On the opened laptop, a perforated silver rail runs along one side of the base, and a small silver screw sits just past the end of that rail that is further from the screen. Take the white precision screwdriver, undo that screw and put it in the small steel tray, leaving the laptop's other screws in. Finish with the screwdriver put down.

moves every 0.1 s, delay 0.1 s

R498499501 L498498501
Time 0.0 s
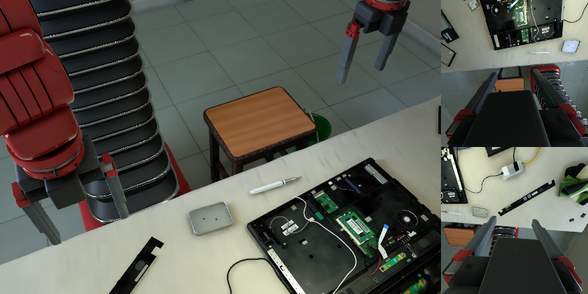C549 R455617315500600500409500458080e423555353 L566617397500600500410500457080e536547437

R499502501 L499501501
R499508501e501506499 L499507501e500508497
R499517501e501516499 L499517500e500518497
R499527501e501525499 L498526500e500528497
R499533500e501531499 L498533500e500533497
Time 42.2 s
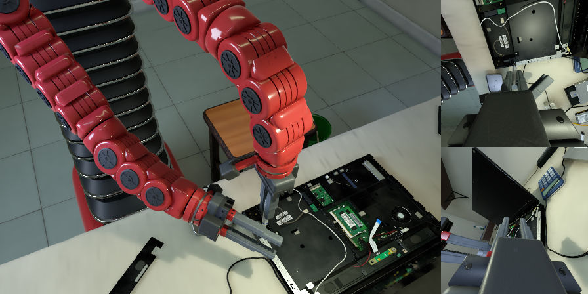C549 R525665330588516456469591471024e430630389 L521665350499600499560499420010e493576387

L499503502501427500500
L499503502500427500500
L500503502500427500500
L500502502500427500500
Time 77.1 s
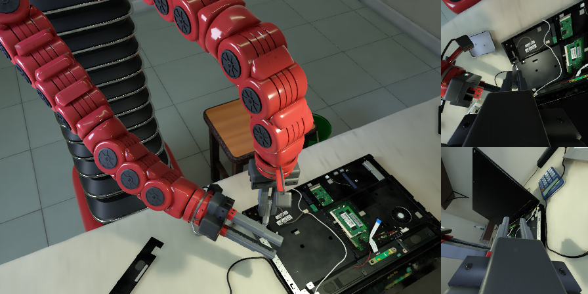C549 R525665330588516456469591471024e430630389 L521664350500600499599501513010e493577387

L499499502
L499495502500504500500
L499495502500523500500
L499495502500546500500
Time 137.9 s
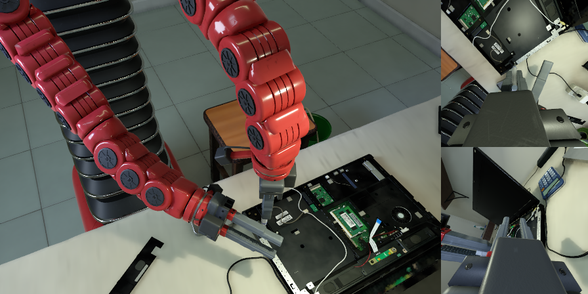C549 R525665330588516456469591471024e431630389 L521664349502600502503501400010e495569384

L500503502500439499500
L500503502499436498500
L500504502499436498500
L500504502500435497500
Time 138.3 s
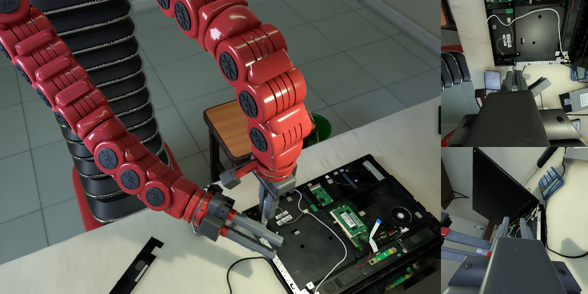C549 R525665331588516456469591471024e431630389 L521664349501600503564501423010e493575385

L500504502500435498500
L500503502500435498500
L500504503499435498500
L499504503499435498500
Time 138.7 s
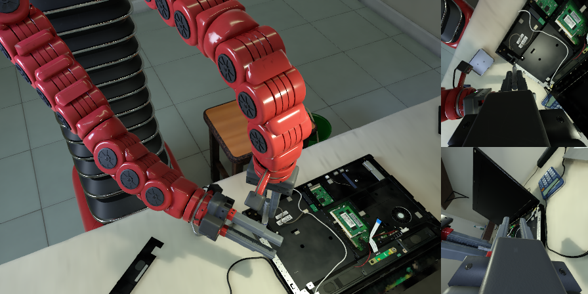C549 R525665330588516456469591471024e430630389 L521664349500600503598500481010e494578386

L499504502500438498500
L499504502500454499500
hold
L499504503500488500500
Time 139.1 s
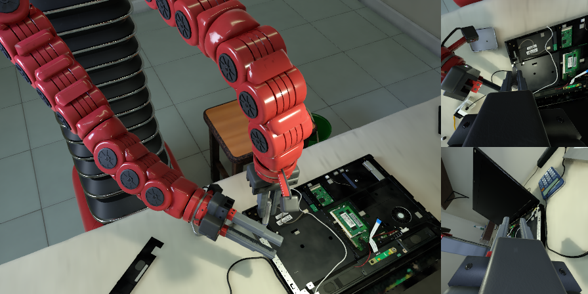C549 R525665330588516456469591471024e431630389 L521664349500600503594499535010e494578386

hold
hold
hold
L499501503
L499497503
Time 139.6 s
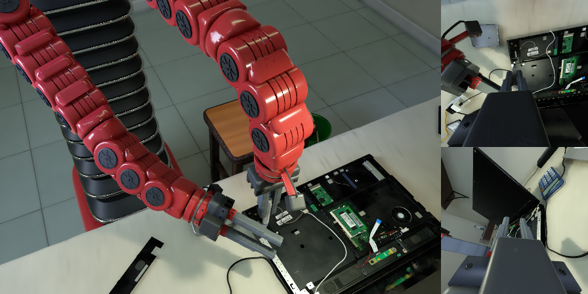C549 R525665330588516456469591471024e431630389 L521664349500600503592499539010e494578386

L499492503
L499488503
L499488502
hold
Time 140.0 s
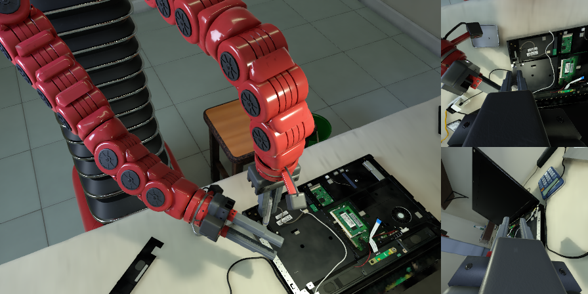C549 R525665330588516456469591471024e431630389 L521662350500600503592499538010e493575386

L499495502
hold
hold
hold
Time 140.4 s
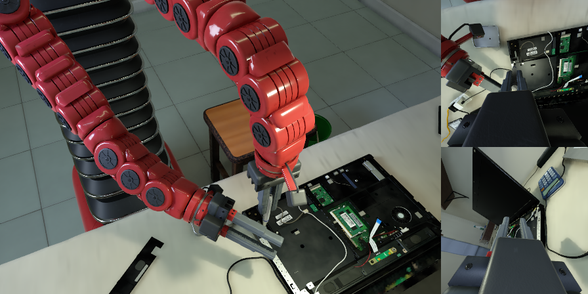C549 R525665330588516456469591471024e430630389 L521661350500600503592499538010e493575386

R491495498496497502505 L498491501500506500500
R482493494492494505500 L497485499500514499500
R469490488485490508500 L494483495499530499500
R458487484480488511500 L490486491499544499500e492486493
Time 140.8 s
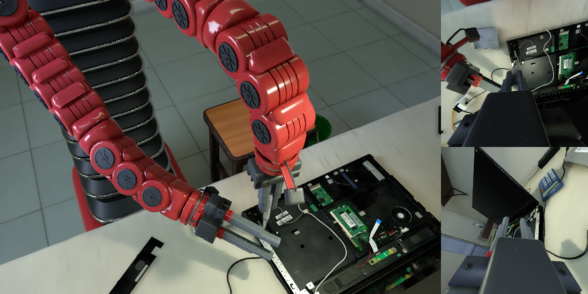C549 R522663329590517459467587464029e426631388 L521658349501600503596499527010e492572385

R450489482476485514497 L488490488499556499500e494484492
R448488482474484516500 L488492487500562498500
R452488485473482516500 L487493487500565498500
R456493490474482516500 L487494487500566498500
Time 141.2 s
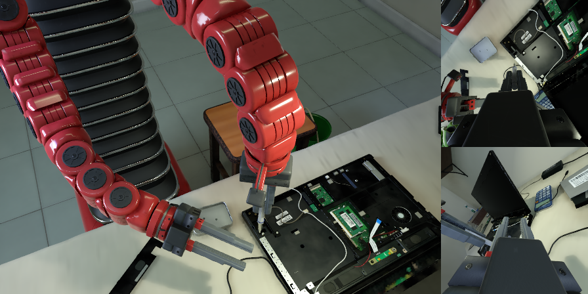C549 R507660323592522469462569438026e413632383 L517656345504600501594497466010e489566382

R465495498473482515500 L486494488501566498500
R473499505474482515500 L487494487501566497500
R479501510473482516500 L487496489502566497500
R482501512473482516500 L487494487502566497500
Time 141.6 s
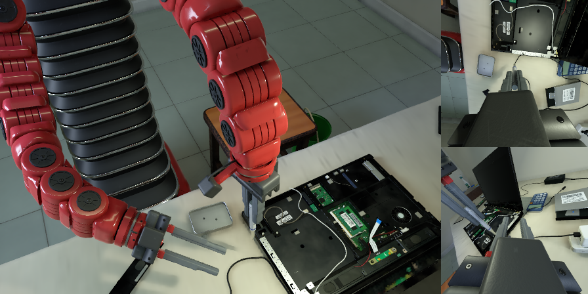C549 R497660323593531478466542416026e406630378 L513655341507600499549495413010e488560380

R484501513473482516500 L486496488503566497500
R484501512474482515500 L486497487503566496500
R485502512476483514500 L486498488503566496500
R486501510478485513500 L485499488504566495500
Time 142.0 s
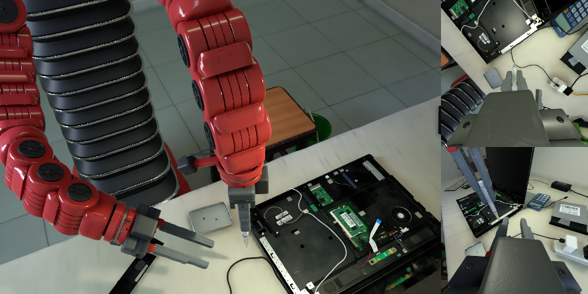C549 R492660327589542486480508402026e402627377 L508654336510599496472499404010e486558378

R489501509481487511500 L485499489504566495500
R491501508486490508500 L485499488505566495500
R494501505491494505500 L485500488505566494500
L484500487505565494500
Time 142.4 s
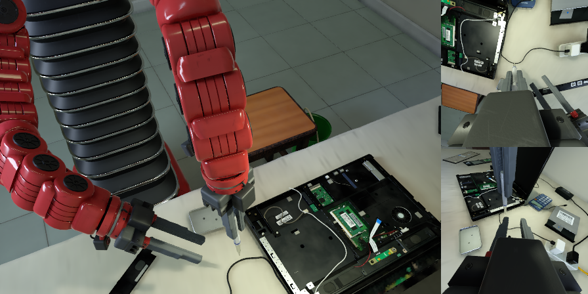C549 R489661328587548488490493401026e400626377 L504654332512599494422505438010e484558377

R499499502 L485501489505560494500
L487500491504552495500
L490500493503541496500
L492499495502530497500
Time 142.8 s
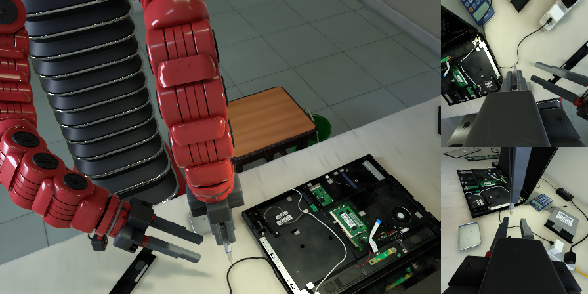C549 R489661329586549488491491401026e399626377 L500655329513599491401513492010e481560377

R500498501 L495499497501518498500
hold
hold
hold
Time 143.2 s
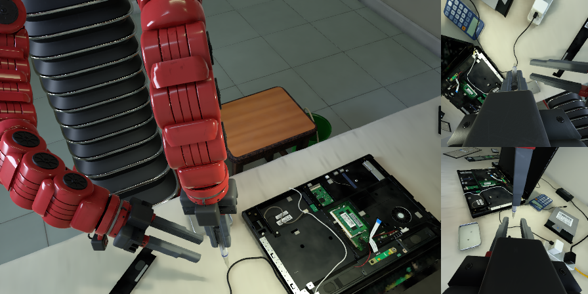C549 R489661329587549488491491401026e399626377 L499655328514599490401514507010e481561377

hold
R507500500500499500500
R515502499
R524504498500499501500
R527506498
